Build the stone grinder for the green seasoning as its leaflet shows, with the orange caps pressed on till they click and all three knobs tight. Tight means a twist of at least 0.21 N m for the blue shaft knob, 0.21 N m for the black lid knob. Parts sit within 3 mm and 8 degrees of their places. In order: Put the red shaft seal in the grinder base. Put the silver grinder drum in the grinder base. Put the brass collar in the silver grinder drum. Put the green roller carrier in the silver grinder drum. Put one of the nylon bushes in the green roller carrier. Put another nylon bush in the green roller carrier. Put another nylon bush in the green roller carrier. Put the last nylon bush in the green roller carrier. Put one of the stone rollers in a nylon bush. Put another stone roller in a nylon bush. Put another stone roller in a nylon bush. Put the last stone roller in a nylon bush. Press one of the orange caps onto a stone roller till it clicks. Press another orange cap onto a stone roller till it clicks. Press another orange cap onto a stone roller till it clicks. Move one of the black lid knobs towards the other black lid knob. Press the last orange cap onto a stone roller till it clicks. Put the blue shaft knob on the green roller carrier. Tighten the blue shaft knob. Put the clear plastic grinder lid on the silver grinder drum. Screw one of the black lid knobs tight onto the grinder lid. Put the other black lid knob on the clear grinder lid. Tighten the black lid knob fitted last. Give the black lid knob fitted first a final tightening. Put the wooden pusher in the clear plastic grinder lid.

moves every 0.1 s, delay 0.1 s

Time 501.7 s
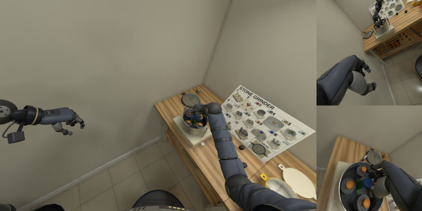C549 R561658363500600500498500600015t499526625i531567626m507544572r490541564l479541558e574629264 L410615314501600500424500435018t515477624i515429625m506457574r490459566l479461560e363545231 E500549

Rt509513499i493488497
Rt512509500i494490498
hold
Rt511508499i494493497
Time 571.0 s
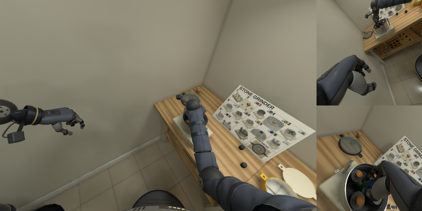C549 R558659366498600502571500570021t515522624i515573625m506543573r490541563l478540556e550628270 L410615315501600500424500435018t515477624i515429625m506457574r490459566l479461560e363545231 E500549

Rr500500502
Ri500499500
R500500500l500499501
hold
hold
Rl501500501
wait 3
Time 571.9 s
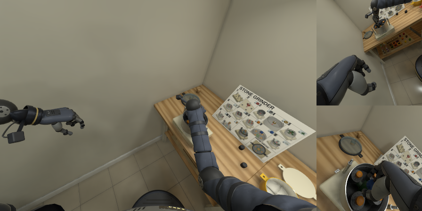C549 R558659367498600502571500570023t515520624i515574625m507543575r490541566l479539560e550628270 L410615314501600500424500435018t515477624i515429625m506457574r490459566l479461560e363545231 E500549

hold
Re518500502
Re535499505
R501500500e540496507
Re538493508
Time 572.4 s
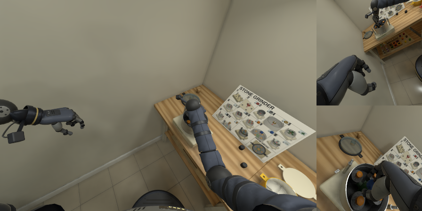C549 R558659367498600502571500570023t515520624i515574625m506543575r490541566l479539560e562628271 L410615315501600500424500435018t515477624i515429625m506457574r490459566l479461560e363545231 E500549

Re537491510
Re536488511
Re534486512
Re531483512
